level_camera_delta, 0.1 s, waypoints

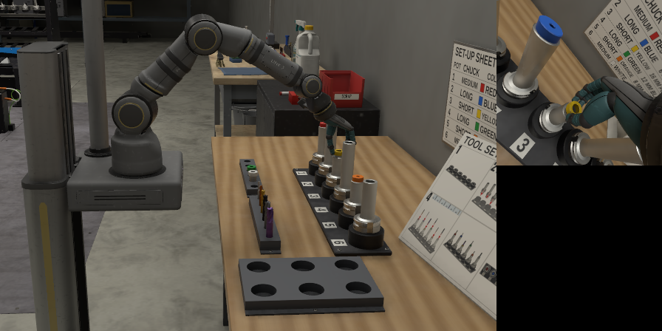R 265 468 1633, 0 100 0, 98 0 19, 21, tips 13 21 105, 20 54 105, 5 55 106. Base. Camera 616, 1 30 95, 100 -2 0

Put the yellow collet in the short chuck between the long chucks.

R500505500500500500485t500508498i500497499m500494498
